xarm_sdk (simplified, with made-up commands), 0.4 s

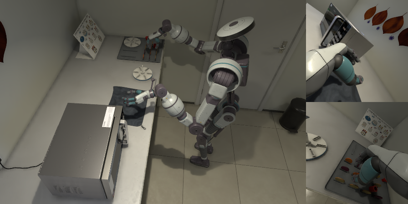R 738 -265 128, 0 0 -100, 97 22 0, 36, tips 22 30 154, 34 86 155, 9 86 155. L 647 481 191, 97 0 -26, 0 -100 0, 56, tips 21 -20 153, 34 -96 154, 9 -96 154. Base. Camera 40 1543 1439, 24 -64 -73, -93 -37 2
right.set_servo_cartesian([738.1, -265.3, 127.7, 179.9, -0.2, 103.0])
right.set_gripper_position(258)
right.move_thumb(21.6, 29.8, 153.6)
right.move_index(34.0, 86.3, 154.8)
right.move_middle(9.1, 86.3, 154.5)
left.set_servo_cartesian([647.4, 480.6, 190.8, -179.6, -75.1, -0.5])
left.set_gripper_position(400)
left.move_thumb(21.4, -19.7, 153.0)
left.move_index(33.7, -96.3, 154.4)
left.move_middle(9.2, -95.9, 154.4)
base.move(0.0, 0.0, 0.0)

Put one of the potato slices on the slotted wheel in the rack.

right.set_servo_cartesian([741.1, -361.9, 113.8, 179.9, -0.3, 104.5])
right.set_gripper_position(260)
right.move_thumb(21.7, 29.4, 153.7)
right.move_index(33.8, 86.3, 155.0)
right.move_middle(9.0, 86.2, 154.9)
left.set_servo_cartesian([647.3, 480.9, 190.6, -179.5, -75.1, -0.4])
left.set_gripper_position(401)
left.move_thumb(21.6, -20.3, 153.3)
left.move_index(33.6, -96.6, 154.4)
left.move_middle(9.3, -96.1, 154.5)
base.move(0.0, -0.1, 0.0)
